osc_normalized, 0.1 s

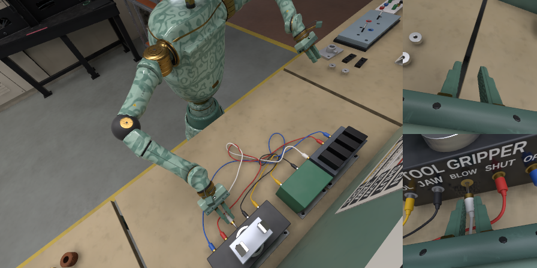R 584 -534 858, 77 -17 -62, -23 -97 -1, 14. L 546 352 952, 76 -10 -64, -13 -99 0, 28. Base. Camera 666 -606 1596, -45 35 -82, 78 60 -17

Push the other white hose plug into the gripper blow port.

[0.030, -0.005, 0.001, 0.000, 0.000, 0.000, 0.99, 0.000, 0.000, 0.000, 0.000, 0.000, 0.000, 0.49, 0.000, 0.000, 0.000]
